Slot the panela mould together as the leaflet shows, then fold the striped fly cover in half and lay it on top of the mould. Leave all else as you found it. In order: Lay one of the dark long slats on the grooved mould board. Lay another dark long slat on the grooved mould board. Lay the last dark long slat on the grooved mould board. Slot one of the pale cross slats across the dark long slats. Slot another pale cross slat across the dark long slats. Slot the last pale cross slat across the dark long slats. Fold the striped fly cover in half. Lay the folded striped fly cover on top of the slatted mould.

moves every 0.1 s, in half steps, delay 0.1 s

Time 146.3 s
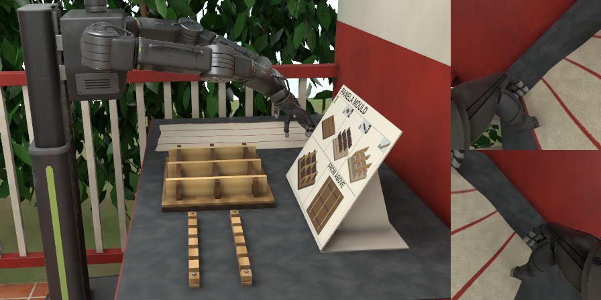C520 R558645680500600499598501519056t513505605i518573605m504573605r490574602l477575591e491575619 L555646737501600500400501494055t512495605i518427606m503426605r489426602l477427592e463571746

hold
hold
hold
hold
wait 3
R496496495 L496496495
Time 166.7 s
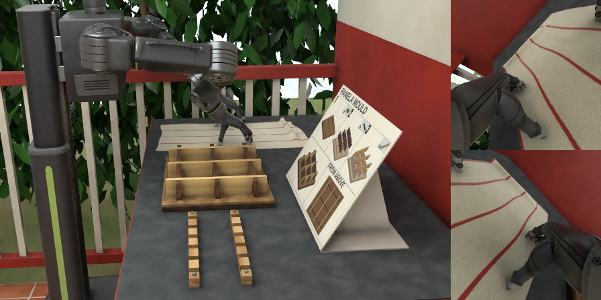C520 R504650677503600500599497512081t512490603i518584606m503585605r489583602l477583588e494570608 L501650730504600501400504494079t512509603i517418605m503416605r489417602l477417588e428569772

Rt501510501i500496500m500495500r500496500 Lt500495501i500503500m500505500r500504500
Rt501506502m500499500 Lt500486502i500504500m500502500r500504500l500504502
Rt501519502i500495501m500495500r500496500l500495502 Lt501472502i500510501m500506500l500505502
Rt502533501i499488501m500492500r500497500 Lt502459498i500516500m500510500r500503500l500505502
Rt502541498i499484501m500490500 Lt502459498i500515500r500502500
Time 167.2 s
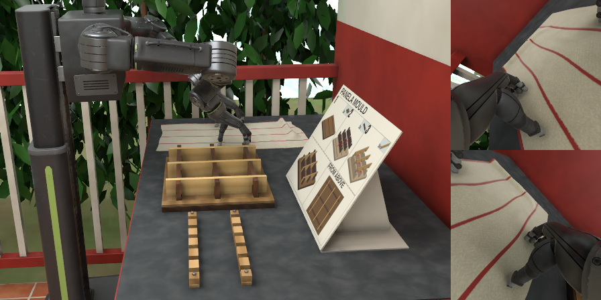C520 R504650677503600500599497512069t511496604i517575606m503579605r489578602l477579590e494570608 L501650730503600501400503494062t512501605i517429606m503423605r489423602l477422590e428569772

Rt503539497i500486500m500492500r500498500l500498501 Lt502466496i500510499m500507500r500504500l500504501
Rt501497499i501509499m500503500r500501500l500501500 Lt502478496i500506499m500507500r500509500l500509501
Rt501487499m500506500r500502500l500502499 Lt502485496i500507498m500511499r500514500l500513501
R502502499500500500500t502484499 L504502498500500500500t501493498i500504499r500514500l500513500
Rt502486498 L502502499t501491499i500502500r500510500l500509500
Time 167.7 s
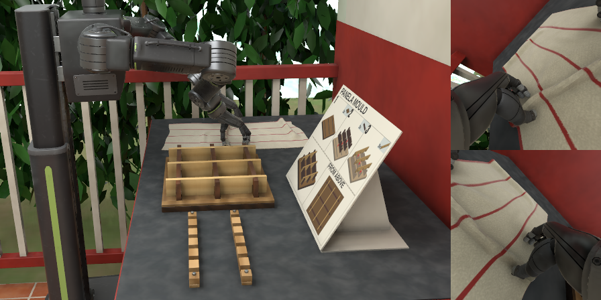C520 R505649677503600500599497512059t512506605i518577606m503578605r489578602l477578591e494570608 L501650730503600501400503494027t512480603i517443604m503437604r489437602l477436592e428569772

R493502499t502487498 Li500501500m500503500l500505500
Rt501489498 Lr500503500l500503500
Rt501494499 Lt502490498i500502500m500502500r500502500l500502500
Rt500502500 Lt501492498m500502500r500503500l500503500
Rt499509501i500497499m500495500r500496500l500496501 Lt501495499i500500501m500501500r500501500l500501500
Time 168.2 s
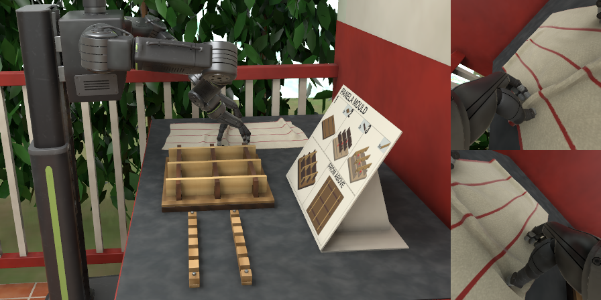C520 R504650677502600500599498512073t514493603i518578606m503579605r489579602l477577591e494570608 L501650730503600501400503494019t513475603i517445604m503441604r490444602l477442592e428569772

R499502498t499515501i500491499m500490500r500490500l500495501 Lt500503501i500496501m500497501r500496500l500496500
R499504498t499508501i500499500m500498500r500494500l499498500 Lt500511502i500490501m500493501r500490500l500491500
Rt500521500i500492501m500496500r500495500l499499499 Lt500514502i500488501m500492501r500489500l500489500
R501506497500500500500t502534496i499486499m500493499r500497500l499499499 Lt500516501i500489500r500492500
R501504497t502540493i499482498m500490499l499500499 Lt500516501i500495500m500497500l500496500
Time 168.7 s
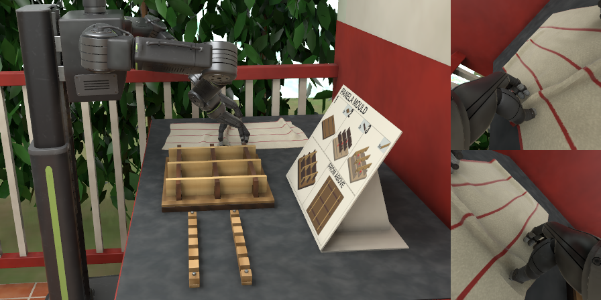C520 R503650677502600500599498513050t512506604i518567606m503570605r489570602l478568593e494570608 L501650730504600501400504494034t513481604i517434606m503434605r489433602l477432592e428569772

Rt503537491i500485497m500490498r500495500l499498498 Lt500515500
Rt499488502i501508501m500501501r500499500l499503498 Lt500514500
Rt498475505i501513501m500504501 Lt500513500
R497498499i500515502m500506502 L497498499t500513500
Rt499485501i500511500m500504501r500501500l500501500 L497498499
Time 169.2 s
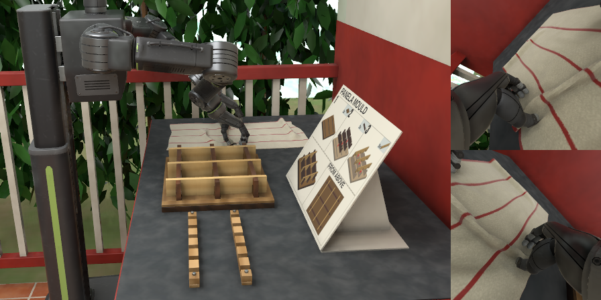C520 R504650677502600500599498512038t513518603i518570606m503567605r489567602l477570592e494570608 L502650730503600501400503494048t513493604i517432605m503432605r489432602l477430592e428569772

Rt500486501i500502500
Rt500488501i500497500 Lt500504500
Rt500489500 Lt500500501
Rt500490500 Lt500490501i500505500m500503500r500504500l500504500
Rm500499500 Lt501475498i500512499m500506499r500506500l500506500
